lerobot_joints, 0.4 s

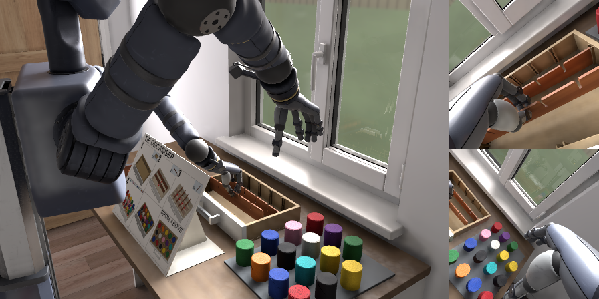R joints -26 145 30 120 110 -28 33, 491 -146 407, 0 0 -100, 87 50 0, 96, tips 15 -12 123, 21 106 124, 4 106 125, -13 107 122, -28 104 102. L joints 77 53 -120 111 13 -60 112, 515 260 76, 12 0 -99, -96 -25 -12, 0, tips 15 -41 123, 24 -53 125, 6 -54 125, -10 -43 56, -22 -42 51. Torso joints 753. Camera 47 -913 753, 32 87 -38, 93 -36 -2
{"right_j1.pos": -25.6, "right_j2.pos": 145.3, "right_j3.pos": 30.4, "right_j4.pos": 119.8, "right_j5.pos": 110.2, "right_j6.pos": -28.3, "right_j7.pos": 32.8, "right_grip.pos": 100, "right_thumb_x.pos": 14.9, "right_thumb_y.pos": -12.0, "right_thumb_z.pos": 123.1, "right_index_x.pos": 21.1, "right_index_y.pos": 105.6, "right_index_z.pos": 124.2, "right_middle_x.pos": 3.9, "right_middle_y.pos": 106.2, "right_middle_z.pos": 125.3, "right_ring_x.pos": -12.5, "right_ring_y.pos": 106.7, "right_ring_z.pos": 121.6, "right_little_x.pos": -28.2, "right_little_y.pos": 104.4, "right_little_z.pos": 102.2, "left_j1.pos": 77.3, "left_j2.pos": 52.6, "left_j3.pos": -120.4, "left_j4.pos": 110.9, "left_j5.pos": 13.1, "left_j6.pos": -60.4, "left_j7.pos": 111.9, "left_grip.pos": 0, "left_thumb_x.pos": 14.7, "left_thumb_y.pos": -41.0, "left_thumb_z.pos": 123.5, "left_index_x.pos": 24.4, "left_index_y.pos": -52.6, "left_index_z.pos": 125.3, "left_middle_x.pos": 5.7, "left_middle_y.pos": -54.2, "left_middle_z.pos": 124.5, "left_ring_x.pos": -9.9, "left_ring_y.pos": -42.5, "left_ring_z.pos": 56.1, "left_little_x.pos": -22.1, "left_little_y.pos": -42.1, "left_little_z.pos": 50.7, "t1.pos": 752.7}

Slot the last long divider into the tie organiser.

{"right_j1.pos": -25.7, "right_j2.pos": 145.4, "right_j3.pos": 30.2, "right_j4.pos": 119.9, "right_j5.pos": 109.9, "right_j6.pos": -28.0, "right_j7.pos": 33.0, "right_grip.pos": 100, "right_thumb_x.pos": 14.9, "right_thumb_y.pos": -11.9, "right_thumb_z.pos": 123.1, "right_index_x.pos": 21.1, "right_index_y.pos": 105.6, "right_index_z.pos": 124.3, "right_middle_x.pos": 3.9, "right_middle_y.pos": 106.2, "right_middle_z.pos": 125.3, "right_ring_x.pos": -12.6, "right_ring_y.pos": 106.7, "right_ring_z.pos": 121.6, "right_little_x.pos": -28.2, "right_little_y.pos": 104.3, "right_little_z.pos": 102.2, "left_j1.pos": 77.2, "left_j2.pos": 51.1, "left_j3.pos": -121.7, "left_j4.pos": 109.6, "left_j5.pos": 12.6, "left_j6.pos": -60.7, "left_j7.pos": 113.0, "left_grip.pos": 0, "left_thumb_x.pos": 20.8, "left_thumb_y.pos": -77.9, "left_thumb_z.pos": 101.8, "left_index_x.pos": 18.6, "left_index_y.pos": -31.2, "left_index_z.pos": 114.5, "left_middle_x.pos": 4.2, "left_middle_y.pos": -36.2, "left_middle_z.pos": 113.9, "left_ring_x.pos": -10.0, "left_ring_y.pos": -42.7, "left_ring_z.pos": 55.9, "left_little_x.pos": -21.6, "left_little_y.pos": -41.7, "left_little_z.pos": 51.0, "t1.pos": 753.9}
